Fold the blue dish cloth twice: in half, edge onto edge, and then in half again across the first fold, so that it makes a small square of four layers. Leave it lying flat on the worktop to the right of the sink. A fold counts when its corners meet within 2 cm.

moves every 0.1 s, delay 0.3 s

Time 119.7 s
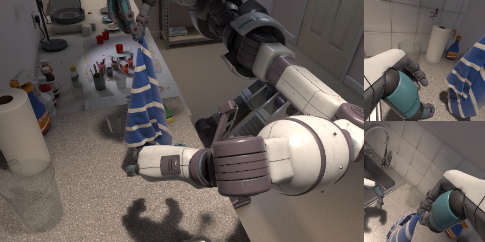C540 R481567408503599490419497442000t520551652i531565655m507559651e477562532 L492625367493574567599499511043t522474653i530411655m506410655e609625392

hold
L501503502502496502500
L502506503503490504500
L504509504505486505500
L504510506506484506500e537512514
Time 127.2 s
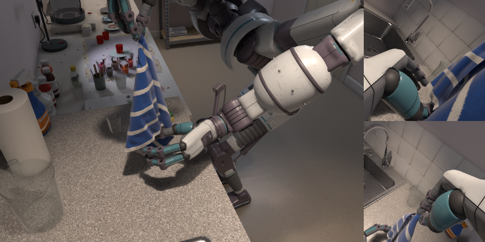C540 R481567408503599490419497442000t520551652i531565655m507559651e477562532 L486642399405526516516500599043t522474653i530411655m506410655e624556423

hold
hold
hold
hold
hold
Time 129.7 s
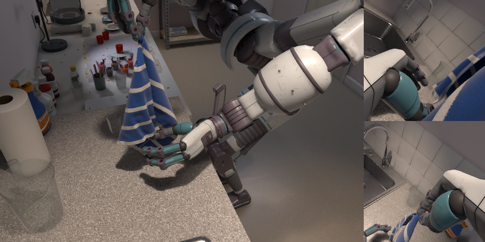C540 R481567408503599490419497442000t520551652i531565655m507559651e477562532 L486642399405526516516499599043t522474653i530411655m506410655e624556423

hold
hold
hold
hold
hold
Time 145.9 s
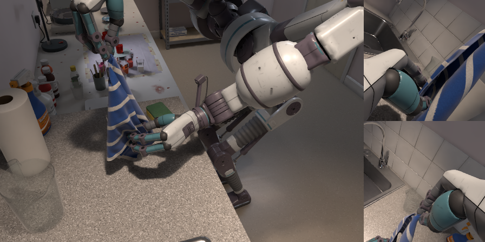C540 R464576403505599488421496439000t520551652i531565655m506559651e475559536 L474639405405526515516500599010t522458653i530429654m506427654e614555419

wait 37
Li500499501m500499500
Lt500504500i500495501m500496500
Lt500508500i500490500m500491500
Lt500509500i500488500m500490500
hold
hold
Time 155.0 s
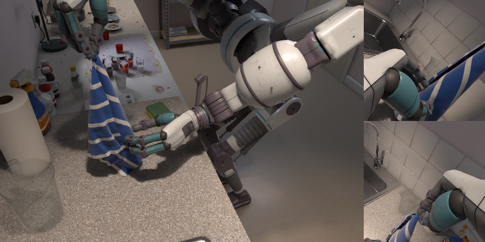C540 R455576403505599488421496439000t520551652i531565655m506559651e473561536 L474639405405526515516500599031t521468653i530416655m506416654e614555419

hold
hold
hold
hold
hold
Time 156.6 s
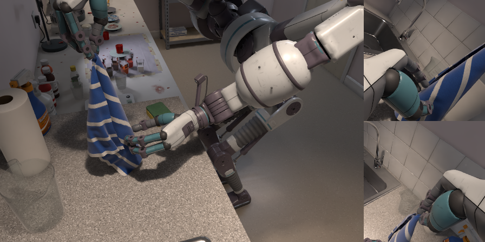C540 R455576403505599488421496439000t520551652i531565655m506559651e473561536 L474639405405526515516500599031t521468653i530416655m506416654e614555419

hold
hold
hold
hold
hold
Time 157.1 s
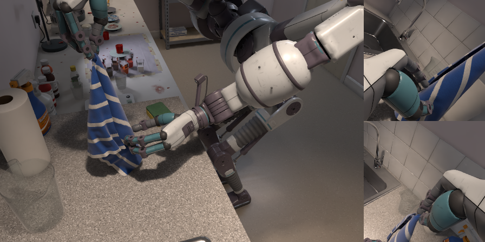C540 R455576403505599488421496439000t520551652i531565655m506559651e473561536 L474639405405526515516500599031t521468653i530416655m506416654e614555419

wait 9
L504500492t500502500i500499500m500498500
L507501483t500506500i500495500m500495500
L510502475t500509500i500492500m500492500
L510503472t500511500i500490500m500490500
L508502470t500511500i500489500m500489500
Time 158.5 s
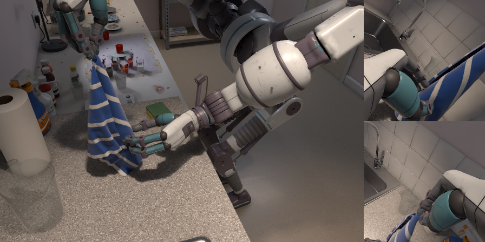C540 R455576403505599488421496439000t520551652i531565655m506559651e473561536 L474639404405526515516500599032t521468653i530415655m506416654e615555419

L504502471t500512500i500489500m500488500
L494500477
L485498486
L483498503
L486500520
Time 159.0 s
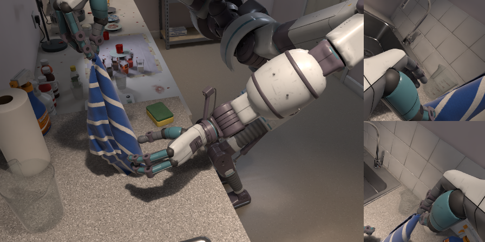C540 R455576403505599488421496439000t520551652i531565655m506559651e473561536 L478640390405526516516499599061t521482653i530401655m506401654e621559419

L489500529
L491500530
L492500527
L493500522
L494500517e494502496
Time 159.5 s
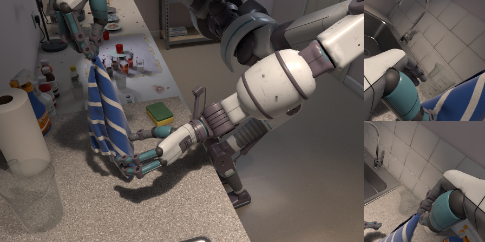C540 R455576403505599488421496439000t520551652i531565655m506559651e473561536 L471640393405526515516500599070t521487653i530397655m506396654e614558416

L496501512
L498500507
hold
hold
hold
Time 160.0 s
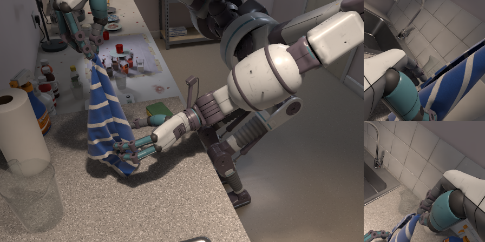C540 R455576403505599488421496439000t520551652i531565655m506559651e473561536 L468640404405526515516500599070t521487653i530397655m506396654e609557415

hold
hold
hold
hold
hold
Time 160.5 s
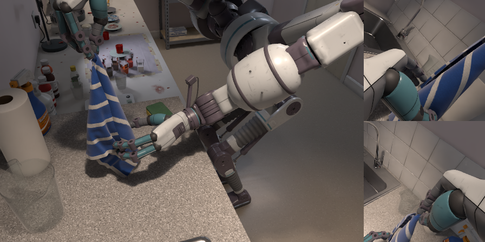C540 R455576403505599488421496439000t520551652i531565655m506559651e473561536 L468640404405526515516500599070t521487653i530397655m506396654e609557415

hold
hold
hold
hold
hold
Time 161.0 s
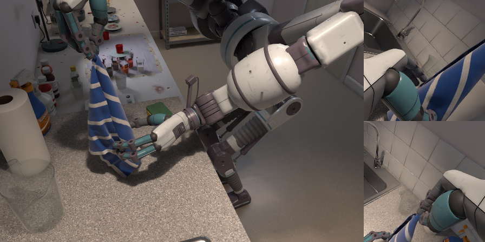C540 R455576403505599488421496439000t520551652i531565655m506559651e473561536 L468640404405526515516500599070t521487653i530397655m506396654e609557415

hold
hold
hold
hold
hold
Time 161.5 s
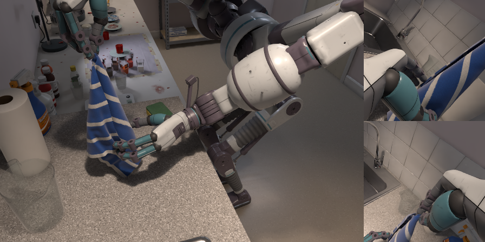C540 R455576403505599488421496439000t520551652i531565655m506559651e473561536 L468640404405526515516500599070t521487653i530397655m506396654e609557415

hold
hold
hold
hold
hold
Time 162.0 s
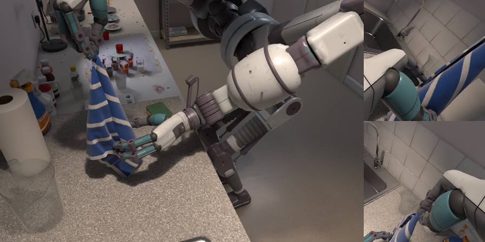C540 R455576403505599488421496439000t520551652i531565655m506559651e473561536 L468640404405526515516500599070t521487653i530397655m506396654e609557415

hold
hold
hold
hold
hold
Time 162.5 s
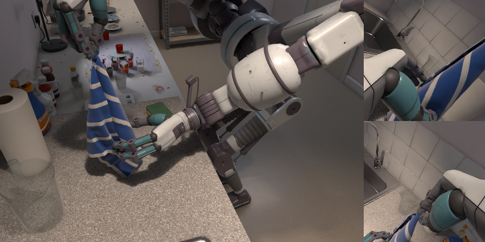C540 R455576403505599488421496439000t520551652i531565655m506559651e473561536 L468640404405526515516500599070t521487653i530397655m506396654e609557415

hold
hold
Re496509496
R500501500e493514494
Re494512495 L501500499
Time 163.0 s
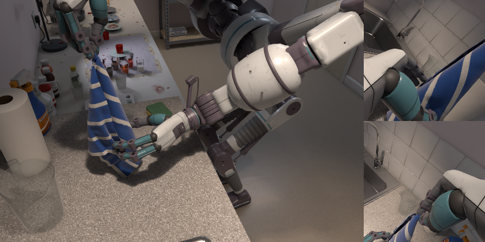C540 R455576403505599488421496439000t520551652i531565655m506559651e473561536 L468640404405526515516500599070t521487653i530397655m506396654e609557415

R499499500 L505500497
R501496501 L510500494
R503491501 L516498490
R504488501 L520498484
R504486501 L521497478
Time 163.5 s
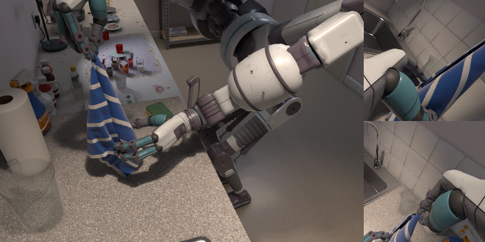C540 R455576403505599488421496439000t520551652i531565655m506559651e471565535 L469640403405526515516499599070t521487653i530397655m506396654e610557415

R506486501 L520498472
R507487501 L518498468
R508489501 L515497466
R507492502 L512497468
R506497502 L509498472
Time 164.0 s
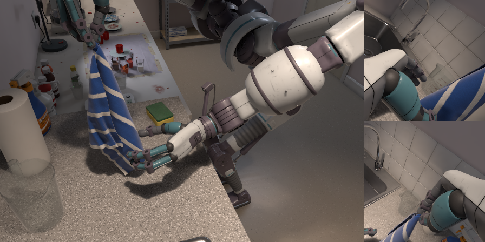C540 R457570404505599488421496439000t520551652i531565655m506559651e474562534 L479639393405526516516500599070t521487653i530397655m506396654e621557420

R505502502 L505498479
R504506501e498498504 L503499485
R502509500e498497505 L501499491
R501509501e497497505
R500508501e498496505
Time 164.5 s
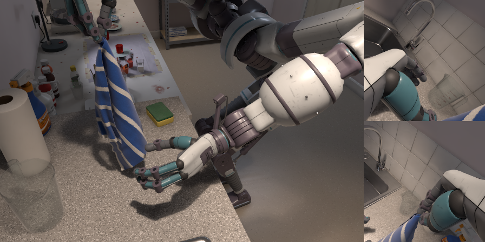C540 R461568405504599488421496439000t520551652i531565655m506559651e476560535 L484637379405526516516500599070t521487653i530397655m506396654e628562421

R499506501e499495504 L500500500
R500503500
hold
hold
hold
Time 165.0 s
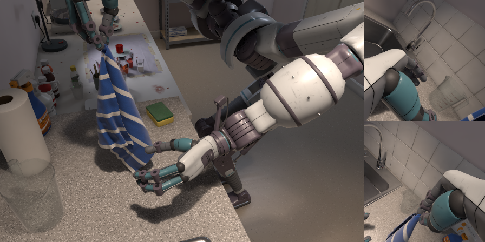C540 R461572405505599488421496439000t520551652i531565655m506559651e475558537 L484637377405526516516500599070t521487653i530397655m506396654e629562421

hold
hold
hold
hold
hold
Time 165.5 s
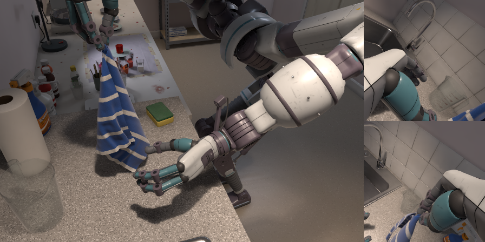C540 R461572405505599488421496439000t520551652i531565655m506559651e475558537 L484637377405526516516500599070t521487653i530397655m506396654e629562421

hold
hold
hold
hold
hold
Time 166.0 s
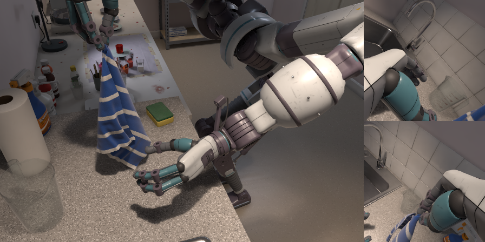C540 R461572405505599488421496439000t520551652i531565655m506559651e475558537 L484637377405526516516500599070t521487653i530397655m506396654e629562421

hold
hold
hold
hold
hold
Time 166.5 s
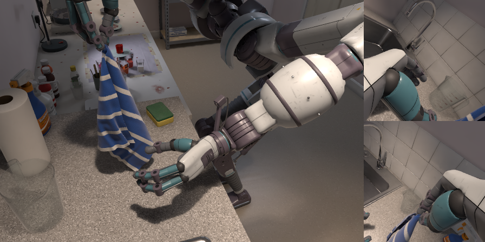C540 R461572405505599488421496439000t520551652i531565655m506559651e475558537 L484637377405526516516500599070t521487653i530397655m506396654e629562421

hold
hold
hold
hold
hold
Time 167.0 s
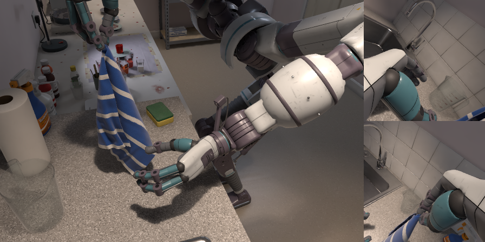C540 R461572405505599488421496439000t520551652i531565655m506559651e475558537 L484637377405526516516500599070t521487653i530397655m506396654e629562421

hold
hold
hold
hold
hold
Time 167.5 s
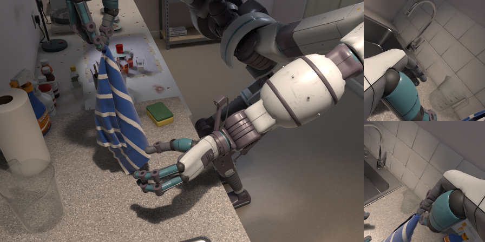C540 R461572405505599488421496439000t520551652i531565655m506559651e475558537 L484637377405526516516500599070t521487653i530397655m506396654e629562421

hold
hold
hold
hold
hold
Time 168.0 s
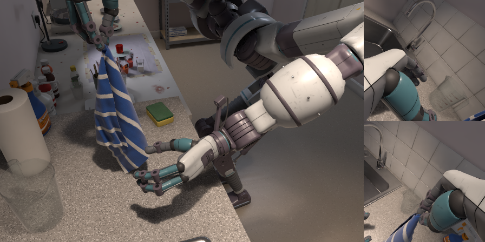C540 R461572405505599488421496439000t520551652i531565655m506559651e475558537 L484637377405526516516500599070t521487653i530397655m506396654e629562421

hold
hold
hold
hold
hold
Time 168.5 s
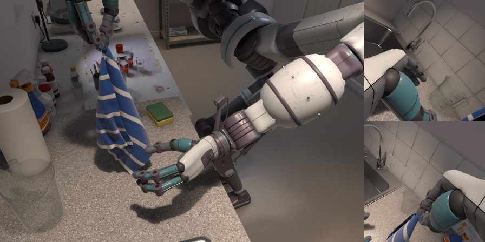C540 R461572405505599488421496439000t520551652i531565655m506559651e475558537 L484637377405526516516500599070t521487653i530397655m506396654e629562421

hold
hold
hold
hold
hold
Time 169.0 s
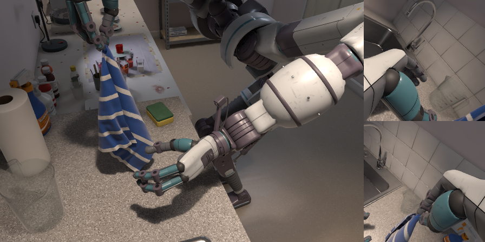C540 R461572405505599488421496439000t520551652i531565655m506559651e475558537 L484637377405526516516500599070t521487653i530397655m506396654e629562421

hold
hold
hold
hold
hold
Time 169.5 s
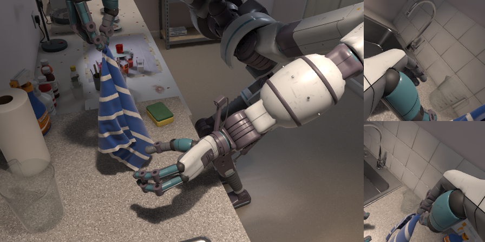C540 R461572405505599488421496439000t520551652i531565655m506559651e475558537 L484637377405526516516500599070t521487653i530397655m506396654e629562421

hold
hold
hold
hold
hold
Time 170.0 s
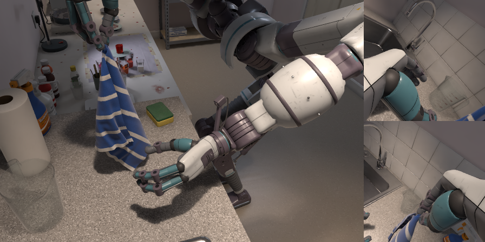C540 R461572405505599488421496439000t520551652i531565655m506559651e475558537 L484637377405526516516500599070t521487653i530397655m506396654e629562421

hold
hold
hold
hold
hold
